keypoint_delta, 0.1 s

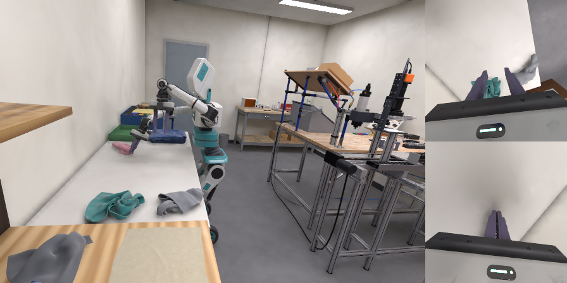R -566 602 1534, -35 88 -31, -61 -47 -64, 3. L -272 323 1194, -1 99 -14, 100 0 -9, 50. Base. Camera 1455, 3 29 96, 100 -9 0

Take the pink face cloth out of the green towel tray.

R500500500520516521480485479 L500500500 B500500500
